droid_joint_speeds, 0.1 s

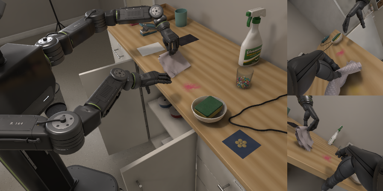R joints 82 -13 -96 79 -159 51 -95, 481 313 953, 26 40 -88, 72 52 45, 81, tips 13 -10 103, 18 89 104, 3 90 105, -11 90 102, -24 88 86. L joints 89 87 -90 69 132 -66 -68, 472 547 970, 12 -10 -99, -76 63 -16, 0, tips 12 -28 105, 19 -40 105, 4 -42 105, -10 -38 102, -24 -40 92. Torso joints 679. Camera 773 -417 1562, -35 69 -64, 93 35 -13

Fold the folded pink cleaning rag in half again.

[0.00, 0.00, 0.00, 0.00, 0.00, 0.00, 0.00, 0.00, 0.000, 0.000, 0.000, 0.000, 0.000, 0.000, 0.000, 0.000, 0.000, 0.000, 0.000, 0.000, 0.000, 0.000, 0.000, -0.22, 0.17, -0.15, -0.15, 0.53, 0.01, -0.55, 1.00, 0.000, 0.000, 0.000, 0.000, 0.000, 0.000, 0.000, 0.000, 0.000, 0.000, 0.000, 0.000, 0.000, 0.000, 0.000, 0.000]
